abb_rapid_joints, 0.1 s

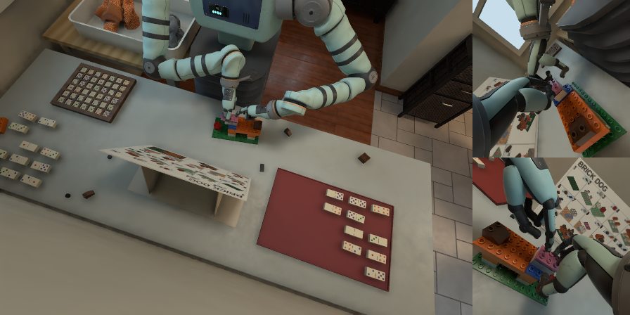R joints 44 9 -76 119 53 -138 144, 292 78 836, 0 13 -99, 100 3 0, 24, tips 14 14 91, 13 65 91, 6 36 62. L joints 9 57 -25 132 95 -67 -18, 304 153 851, 3 -17 -99, -17 97 -17, 0, tips 28 -66 80, 25 -93 102, 5 -34 53. Torso joints 249. Base. Camera 777 199 1597, -39 -6 -92, -30 95 6
T_ROB_R: MoveAbsJ [44.3,9.1,-75.8,119.2,53.1,-138.3,144.0], vmax, fine, tool0;
T_ROB_R: g_MoveTo 24.2;
T_ROB_R: Set_thumb [13.5,13.6,90.8];
T_ROB_R: Set_index [13.3,64.7,91.4];
T_ROB_R: Set_middle [5.6,36.1,62.2];
T_ROB_L: MoveAbsJ [9.2,56.7,-24.9,132.0,95.1,-67.4,-17.6], vmax, fine, tool0;
T_ROB_L: g_MoveTo 0.0;
T_ROB_L: Set_thumb [27.7,-65.5,79.5];
T_ROB_L: Set_index [24.6,-92.7,102.2];
T_ROB_L: Set_middle [4.8,-33.5,53.3];
Set_torso [249.4];
Set_base [0.0,0.0,0.0];

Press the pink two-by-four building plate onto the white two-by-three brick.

T_ROB_R: MoveAbsJ [44.4,9.1,-75.9,119.1,53.1,-138.2,144.0], vmax, fine, tool0;
T_ROB_R: g_MoveTo 24.9;
T_ROB_R: Set_thumb [13.3,13.5,91.1];
T_ROB_R: Set_index [12.3,66.7,91.4];
T_ROB_R: Set_middle [5.6,36.3,61.8];
T_ROB_L: MoveAbsJ [9.8,56.0,-25.7,131.8,94.1,-67.6,-17.0], vmax, fine, tool0;
T_ROB_L: Set_thumb [27.3,-65.9,80.1];
T_ROB_L: Set_index [24.6,-92.5,102.2];
T_ROB_L: Set_middle [4.8,-33.5,53.2];
